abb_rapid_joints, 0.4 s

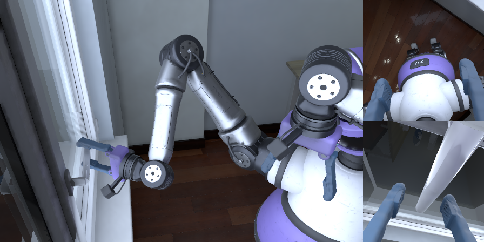R joints -5 140 -8 132 -135 100 -140, 374 -578 1318, 23 -97 0, 0 0 100, 55. L joints 147 -5 -86 57 -37 115 -103, 302 -61 1482, 0 0 -100, 0 -100 0, 100. Torso joints 327. Camera 782 37 1950, -64 -47 -61, -59 81 -1
T_ROB_R: MoveAbsJ [-4.7,140.0,-8.2,131.5,-135.1,100.0,-139.7], vmax, fine, tool0;
T_ROB_R: g_MoveTo 54.9;
T_ROB_L: MoveAbsJ [147.4,-5.0,-86.3,56.8,-36.9,115.2,-103.4], vmax, fine, tool0;
T_ROB_L: g_MoveTo 100.0;
Set_torso [327.1];

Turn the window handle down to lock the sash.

T_ROB_R: MoveAbsJ [-4.6,140.0,-8.3,131.5,-135.2,99.9,-139.8], vmax, fine, tool0;
T_ROB_R: g_MoveTo 14.9;
